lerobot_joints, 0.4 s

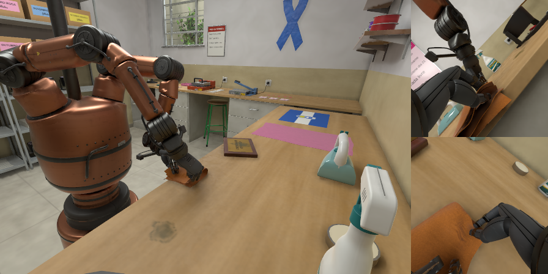R joints -26 81 -28 71 66 20 -36, 585 55 872, -27 31 -91, 96 11 -25, 0, tips 12 28 104, 15 39 104, 5 38 53, -8 36 47. L joints 5 83 -4 111 -22 -92 -20, 512 43 877, 70 -24 -67, -64 22 -74, 1, tips 13 -24 105, 20 -38 104, 6 -37 105, -8 -36 47. Torso joints 229. Camera 932 -417 1246, -50 79 -36, 84 54 2
{"right_j1.pos": -26.1, "right_j2.pos": 80.7, "right_j3.pos": -28.3, "right_j4.pos": 71.1, "right_j5.pos": 65.8, "right_j6.pos": 20.4, "right_j7.pos": -36.3, "right_grip.pos": 0, "right_thumb_x.pos": 11.6, "right_thumb_y.pos": 27.9, "right_thumb_z.pos": 104.4, "right_index_x.pos": 14.9, "right_index_y.pos": 38.5, "right_index_z.pos": 104.0, "right_middle_x.pos": 5.4, "right_middle_y.pos": 37.8, "right_middle_z.pos": 52.6, "right_ring_x.pos": -8.5, "right_ring_y.pos": 36.0, "right_ring_z.pos": 46.6, "left_j1.pos": 5.3, "left_j2.pos": 82.6, "left_j3.pos": -4.5, "left_j4.pos": 110.5, "left_j5.pos": -22.4, "left_j6.pos": -92.4, "left_j7.pos": -20.3, "left_grip.pos": 1, "left_thumb_x.pos": 12.9, "left_thumb_y.pos": -24.1, "left_thumb_z.pos": 104.6, "left_index_x.pos": 19.6, "left_index_y.pos": -38.0, "left_index_z.pos": 104.1, "left_middle_x.pos": 5.8, "left_middle_y.pos": -37.2, "left_middle_z.pos": 104.9, "left_ring_x.pos": -8.4, "left_ring_y.pos": -36.0, "left_ring_z.pos": 47.2, "t1.pos": 229.0}

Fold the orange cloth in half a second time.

{"right_j1.pos": -26.4, "right_j2.pos": 79.4, "right_j3.pos": -27.3, "right_j4.pos": 74.2, "right_j5.pos": 68.8, "right_j6.pos": 18.8, "right_j7.pos": -40.1, "right_grip.pos": 0, "right_thumb_x.pos": 14.9, "right_thumb_y.pos": 50.3, "right_thumb_z.pos": 95.5, "right_index_x.pos": 18.8, "right_index_y.pos": 18.2, "right_index_z.pos": 92.9, "right_middle_x.pos": 5.4, "right_middle_y.pos": 37.8, "right_middle_z.pos": 52.5, "right_ring_x.pos": -8.4, "right_ring_y.pos": 36.0, "right_ring_z.pos": 46.6, "left_j1.pos": 5.5, "left_j2.pos": 82.7, "left_j3.pos": -4.7, "left_j4.pos": 112.1, "left_j5.pos": -22.6, "left_j6.pos": -94.0, "left_j7.pos": -20.8, "left_grip.pos": 0, "left_thumb_x.pos": 13.9, "left_thumb_y.pos": -34.4, "left_thumb_z.pos": 101.7, "left_index_x.pos": 19.1, "left_index_y.pos": -35.0, "left_index_z.pos": 103.1, "left_middle_x.pos": 4.8, "left_middle_y.pos": -33.5, "left_middle_z.pos": 102.9, "left_ring_x.pos": -8.4, "left_ring_y.pos": -36.0, "left_ring_z.pos": 47.1, "t1.pos": 228.9}
